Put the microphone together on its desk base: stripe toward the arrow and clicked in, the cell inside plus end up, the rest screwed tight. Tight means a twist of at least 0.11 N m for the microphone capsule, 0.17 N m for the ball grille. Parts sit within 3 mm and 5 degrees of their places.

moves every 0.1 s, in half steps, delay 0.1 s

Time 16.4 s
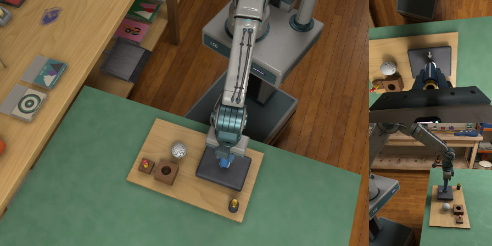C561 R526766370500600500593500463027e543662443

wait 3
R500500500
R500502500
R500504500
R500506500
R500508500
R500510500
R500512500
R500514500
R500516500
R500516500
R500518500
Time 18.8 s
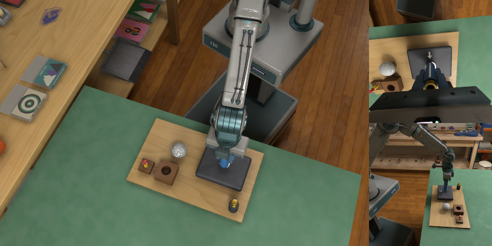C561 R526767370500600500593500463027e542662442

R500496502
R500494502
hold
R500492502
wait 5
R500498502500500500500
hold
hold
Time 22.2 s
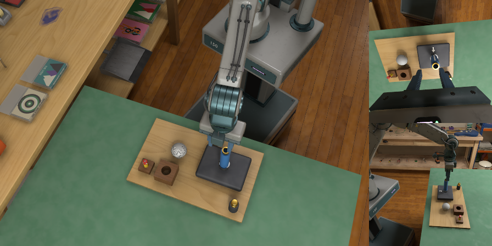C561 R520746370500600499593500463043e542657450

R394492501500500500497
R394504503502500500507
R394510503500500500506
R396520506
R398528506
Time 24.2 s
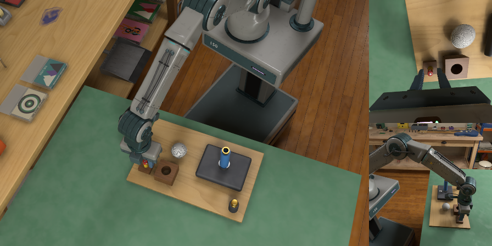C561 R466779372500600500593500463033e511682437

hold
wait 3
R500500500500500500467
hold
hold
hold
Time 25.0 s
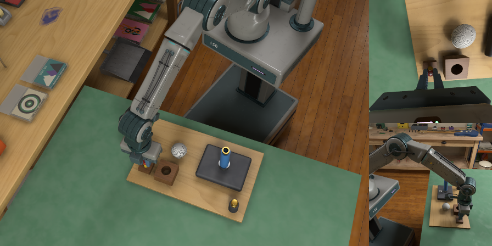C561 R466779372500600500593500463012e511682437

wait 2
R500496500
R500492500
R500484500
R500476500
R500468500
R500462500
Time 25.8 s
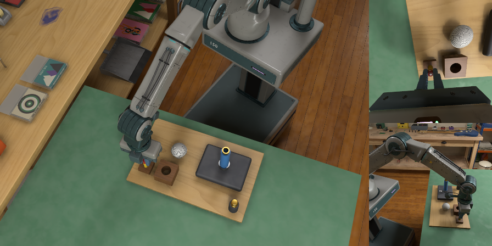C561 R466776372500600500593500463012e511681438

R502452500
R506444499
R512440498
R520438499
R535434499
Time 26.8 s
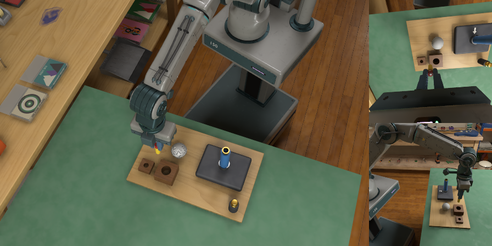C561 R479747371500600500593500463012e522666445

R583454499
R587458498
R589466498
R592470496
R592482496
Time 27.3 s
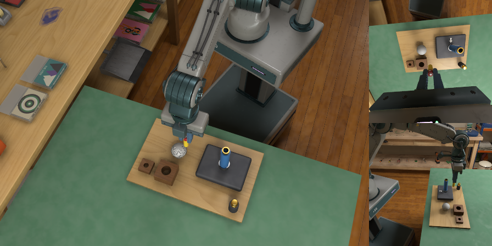C561 R501736371500600500593500463012e533658450

R590492494
R580504494
R567516497
R549526498
R535530499
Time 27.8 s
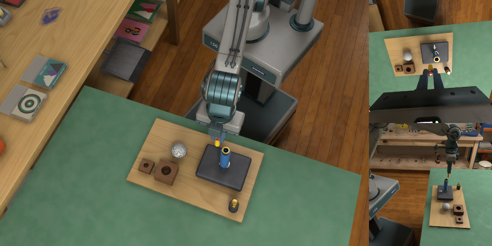C561 R521735369500600500593500463012e542655452

R518528499
R510524502
R502516500
R502512500
hold
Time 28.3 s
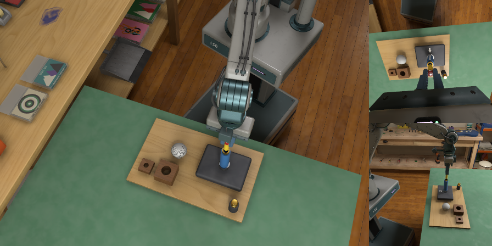C561 R527741369500600500593500463012e543655451

hold
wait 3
R498500502
R498502502
R498506502
R500508502
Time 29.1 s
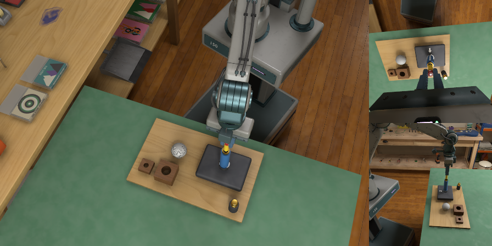C561 R526742369500600500593500463012e543655451

R500508500
R500508500
R500510500
R500512502
R498512502
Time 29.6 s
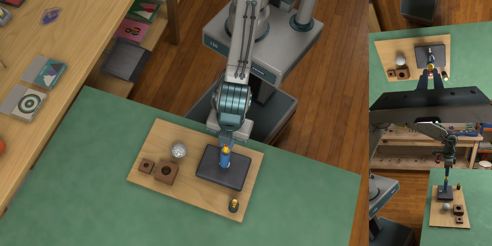C561 R526744369500600500593500463012e543656451

R498512500
R498512500
R500512500
R500512500
R500512500
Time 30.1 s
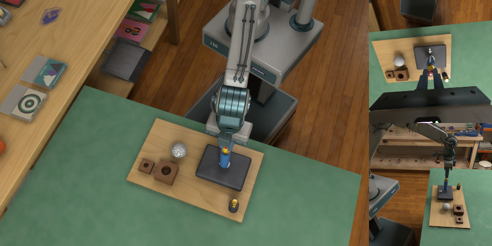C561 R526748369500600500593500463012e543656450

R500512500
R500512500
R500512502
R500510502
R500510500
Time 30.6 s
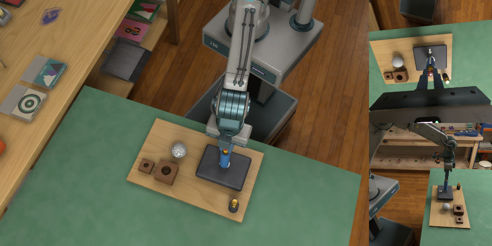C561 R526751369500600500593500463012e543657449

R500508500
R500506500
R500504500
hold
hold
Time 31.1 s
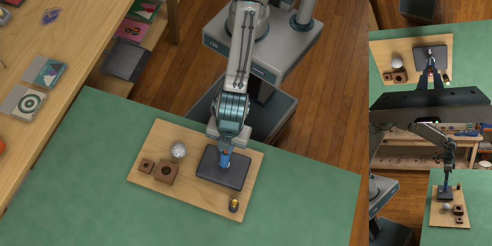C561 R526752369500600500593500463012e542658448

hold
hold
R500502502500500500517
hold
hold
hold
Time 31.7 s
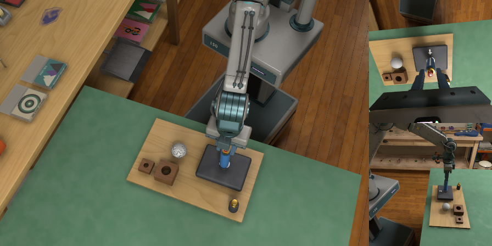C561 R526753370500600500593500463029e542658448

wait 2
R500494500
R500486500
R500476500
R500470498500500500505
R501466492
R503466482
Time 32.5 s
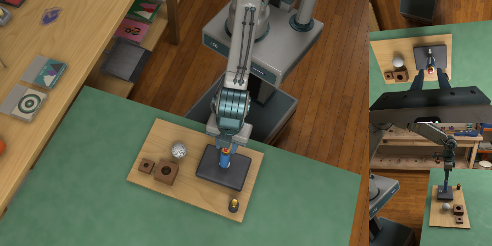C561 R526749370500600500593500463034e543657449

R505472466
R508480451500500500504
R512494437
R516506428500500500504
R516520426
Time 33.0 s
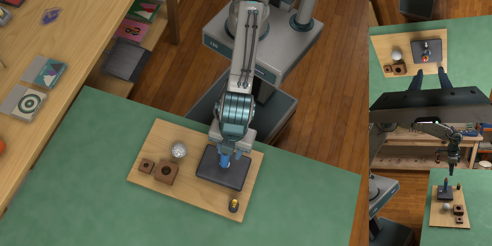C561 R528743360500600500593500463038e543661444

R514534427500500500504
R512548435
R511558445
R509568457
R505572468
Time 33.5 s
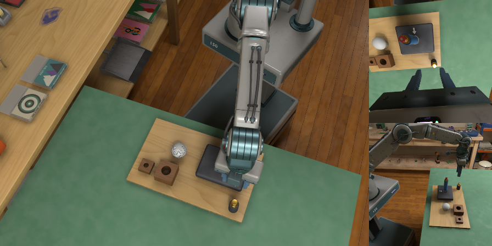C561 R531752343500600501593500463046e543677429

R503578480
R502578488
R501572496
R500562498
R500554500
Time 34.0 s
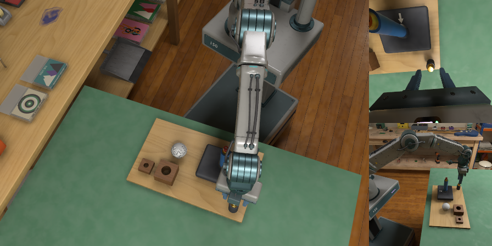C561 R532771338500600500593500463046e543688422

R500550500
R500542500
R500534500
R500524500
R500518500
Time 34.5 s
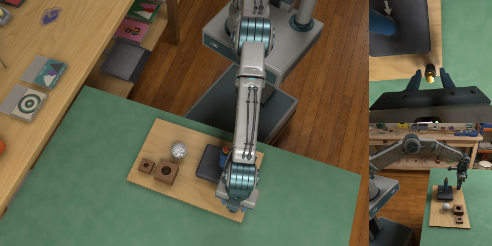C561 R532782338500600500593500463046e543692420

R500510500
R500506500
hold
hold
hold
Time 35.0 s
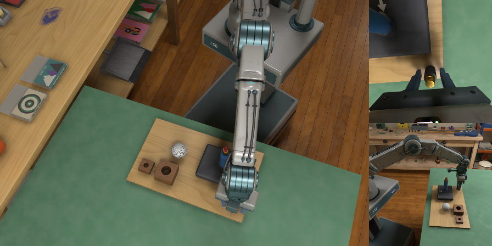C561 R532785338500600500593500463046e543694419

hold
hold
R500500500500500500460
R500500500500500500460
R500500500500500500462
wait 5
R500496502
R500490502
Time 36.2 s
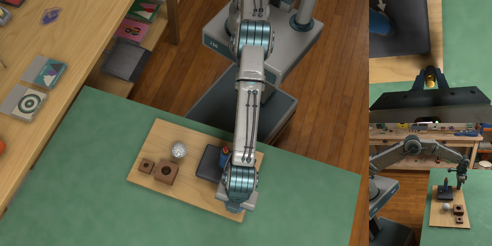C561 R532785338500600500593500463027e543694419

R498480500
R498472500
R500460500
R500450500
R500442500
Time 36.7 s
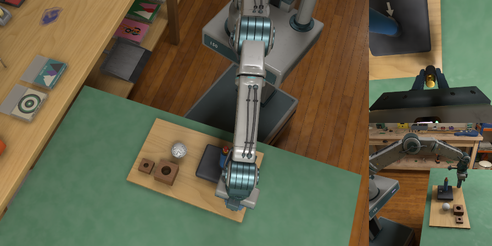C561 R532779338500600500593500463027e543691420

R500436502
R499426506
R498416510
R495412517
R494414527
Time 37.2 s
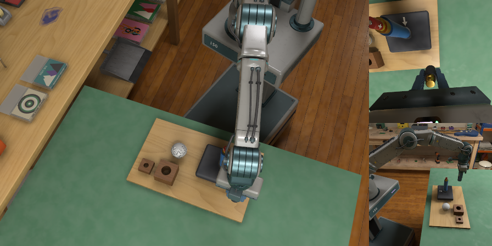C561 R532761339500600500593500463027e543684424

R492420539e508444540
R492424547
R491430555
R488438563
R484454572
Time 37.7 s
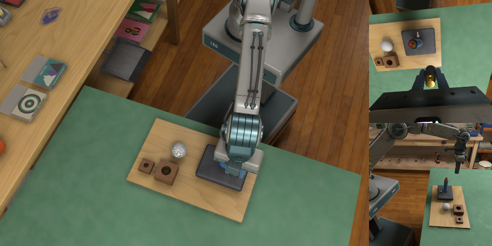C561 R530742350500600500593500463027e544670434

R483468578
R486490573
R488510561
R493528541
R494532523
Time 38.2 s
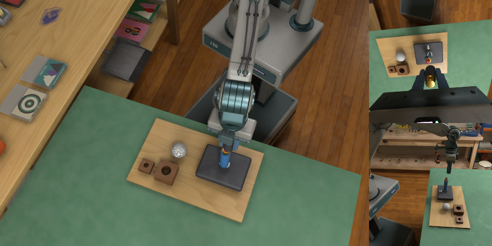C561 R527738367500600500593500463027e544657449

R498528512
R499522506
R500516502
R500510500
R500504500
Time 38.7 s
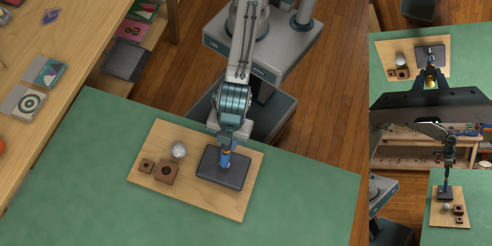C561 R526744369500600500593500463027e544656450

hold
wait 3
R500500500
R498504500
R498508500
R498510502
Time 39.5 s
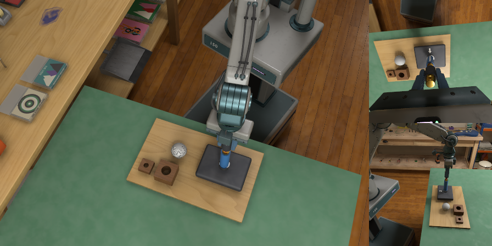C561 R526745369500600500593500463027e544656450

R500510502
R500512502
R500512500
R500512500
R500510500
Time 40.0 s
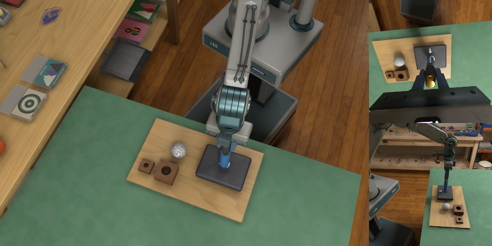C561 R526748369500600500593500463027e544657449

R500510502
R500506500
R500506500
R502504500
R502504500
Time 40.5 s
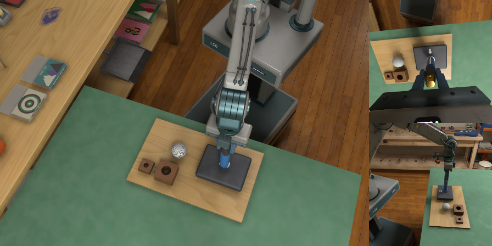C561 R526750369500600500593500463027e543657449

R500504500
hold
R498506502
R500504502
R500504500
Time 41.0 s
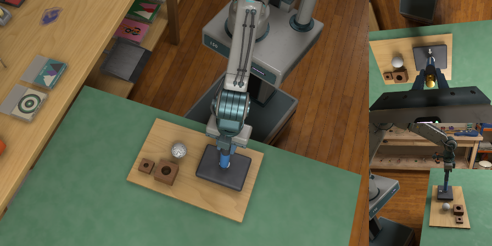C561 R526751369500600500593500463027e543657448

R500504500
R500504500
R500506500
R500500500
hold
hold
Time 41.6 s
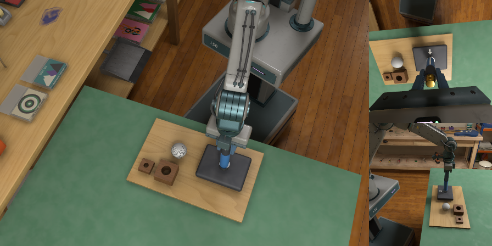C561 R526752370500600500593500463027e543658448

hold
hold
hold
R500500500500500500505
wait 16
R500500500500506500500
R500500500500516500500
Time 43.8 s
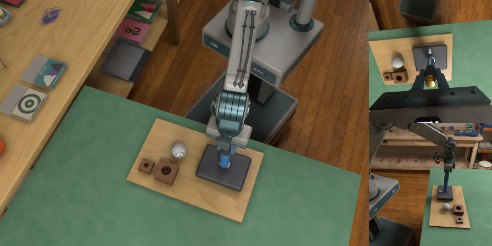C561 R526752369500600500593500463028e543658448

R500500500500528500500
R500500500500532500500
R500500500500534500500
R500500500498534500500
R500500500498534500500
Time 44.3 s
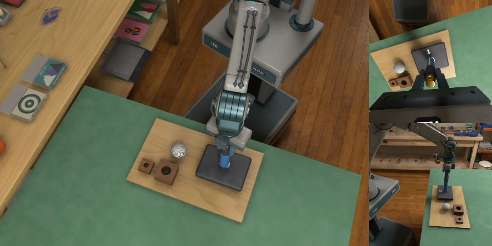C561 R526752369500600500583500444028e545658448

R500500500500534500500
R500500500500534500500
R500500500500532500500
R500500502500532500500
R500500500500534500500
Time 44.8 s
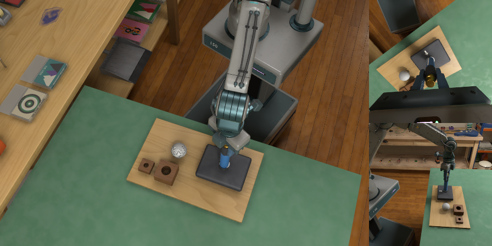C561 R526752369500600500563500423028e547658447

R500500500500534500500
R500500500500534500500
R500500500500532500500
R500500500500532500500
R500500500500534500500
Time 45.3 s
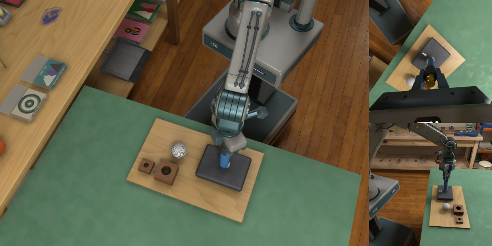C561 R526752369500600500539500408028e548658447

R500500500500534500500
R500500502500528500500
R500500502500516500500
hold
hold
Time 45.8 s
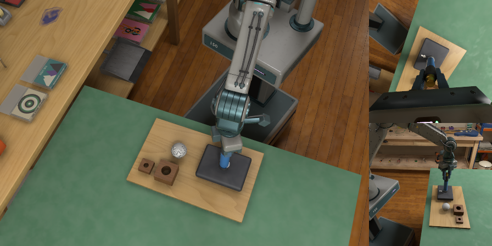C561 R526752369500600500515500401028e550658447

R500500500500502500500
R500500500500526500500
R500500500500554500500
R500500500500574500500
R500500500500580500500
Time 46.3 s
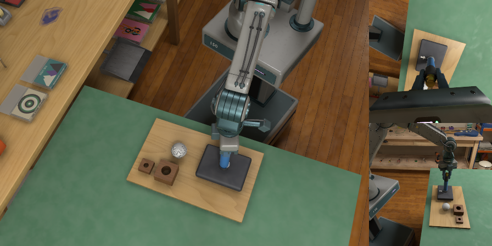C561 R526752369500600500491500400028e551658446

R500500500500580500500
R500500500500580500500
R500500500500580500500
R500500502500582500500
R500500502500580500500
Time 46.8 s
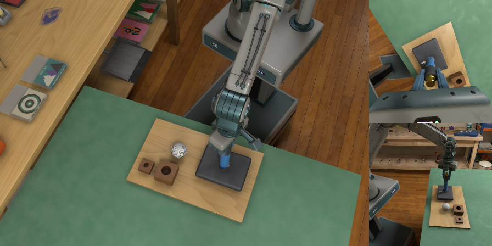C561 R526752369500600500429500430028e556659445

R500500502500580500500
R500500500500580500500
R500500500502580500500
R500500500502580500500
R500500500500580500500
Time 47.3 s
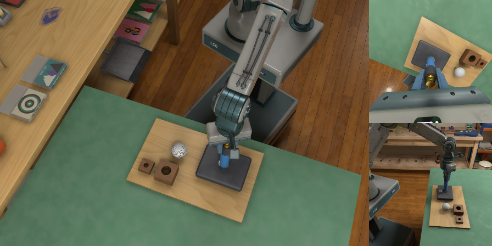C561 R526752369500600500400500492028e561661444

R500500502500578500500
R500500502500556500500
hold
hold
hold
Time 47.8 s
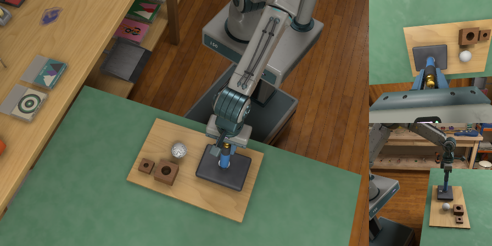C561 R526752369500600500407500536028e565662443

R500500500500500500516
hold
hold
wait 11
R500500500500490500500
R500500502500466500500
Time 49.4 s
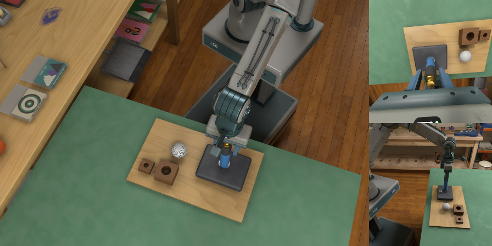C561 R526752369500600500407500536044e565662442

R500498502500444500500
R498498502500436500500
R500500500500434500500
R500500498500434500500
R500500500500432500500
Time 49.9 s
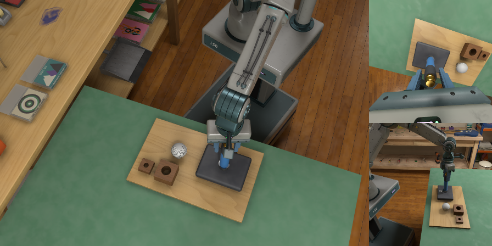C561 R526752369500600500400500494044e561661444

R500500500500432500500
R500500500500434500500
R500500500500434500500
R498498502500434500500
R500500502500434500500
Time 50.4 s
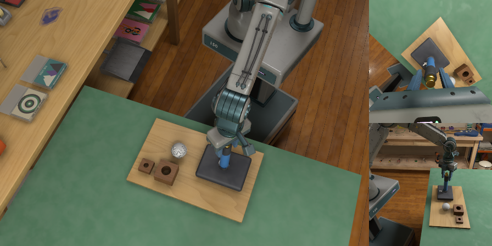C561 R526752369500600500420500440044e557660445

R500500500500434500500
R500500500500432500500
R498500500500432500500
R500500502500434500500
R500500500500434500500
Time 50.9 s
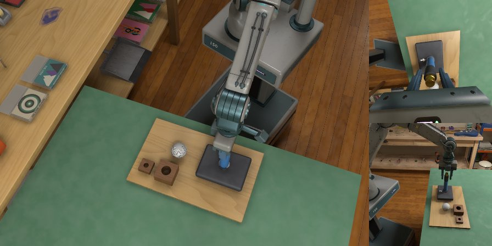C561 R526752369500600500466500406044e553658446

R500498500500434500500
R500498500502434500500
R500500500502434500500
R502500500500432500500
R500500500500434498500
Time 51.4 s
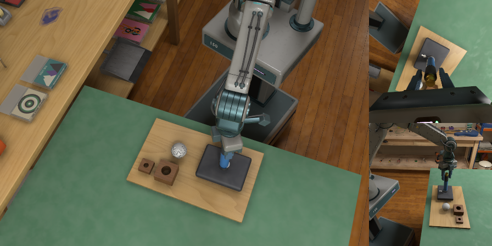C561 R526752369500600501523501403044e549658447

R500498502500434500500
R500500500500434500500
R500500500500432500500
R500500500500434500500
R498500500500434500500
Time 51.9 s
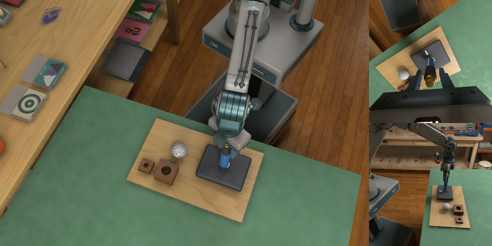C561 R527752370500600500573500432044e545658448

R500500500500444500500
R498500500500466500500
hold
hold
hold
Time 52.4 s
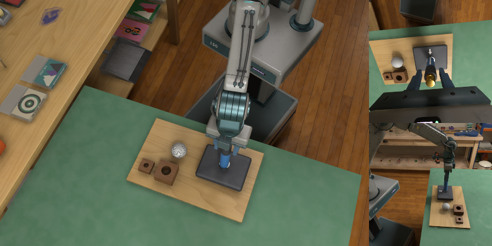C561 R526752369500600500593500464044e542658448

hold
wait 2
R500500500500500500495
hold
R500500500500500500495
hold
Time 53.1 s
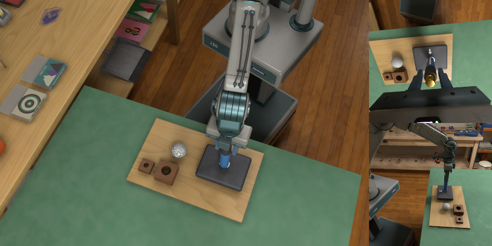C561 R526752369500600500593500464033e542658448

R500500502500500500495
hold
R500500500500500500495
hold
R500500500500500500495
hold
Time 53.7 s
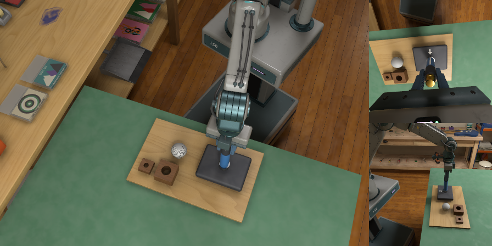C561 R526752369500600500593500464028e542658448

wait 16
R500500500500512500500
R500500500500544500500
R500500500500572500500
R500500500500584500500
R500500500500586500500
R500500500500586500500
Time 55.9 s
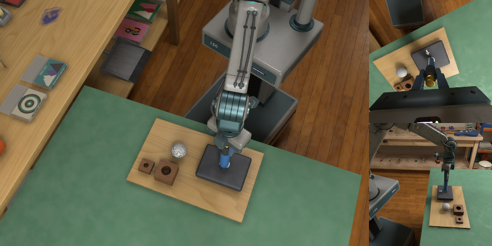C561 R526752369500600500571500430028e545658448

R500500500500586500500
R500500500500586500500
R500500502500586500500
R500500502500586500500
R500500502500586500500
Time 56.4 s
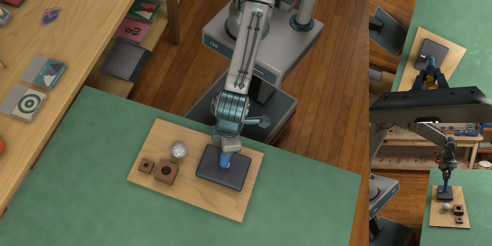C561 R526752369500600500504500400028e550658447

R500500500500586500500
R500500500500586500500
R500500500500586500500
R500500500500586500500
R500500500500586500500
